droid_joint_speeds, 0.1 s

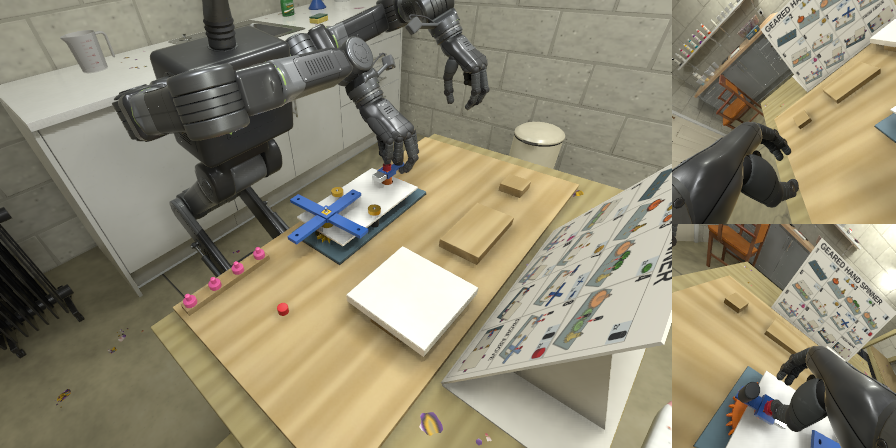R joints 116 4 -94 98 -110 87 -84, 473 98 108, -1 2 -100, 100 0 -1, 29, tips 15 26 123, 24 70 125, 6 70 125, -10 40 66, -21 39 60. L joints 139 74 -112 115 83 -73 42, 483 337 166, 0 0 -100, -100 0 0, 35, tips 15 -22 125, 24 -72 125, 6 -72 125, -10 -40 66, -22 -40 59. Torso joints 182. Base. Camera 879 -467 519, -57 52 -64, 72 69 -8

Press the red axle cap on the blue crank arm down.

[0.04, 0.02, 0.04, 0.00, 0.05, 0.03, -0.03, 0.68, -0.001, -0.010, 0.002, 0.000, 0.000, 0.000, 0.000, 0.000, 0.000, 0.000, 0.000, 0.000, 0.000, 0.000, 0.000, 0.01, 0.00, 0.00, 0.01, 0.00, 0.00, 0.00, 0.63, 0.000, 0.000, 0.000, 0.000, 0.000, 0.000, 0.000, 0.000, 0.000, 0.000, 0.000, 0.000, 0.000, 0.000, 0.000, -0.001, 0.000, 0.000, 0.00]
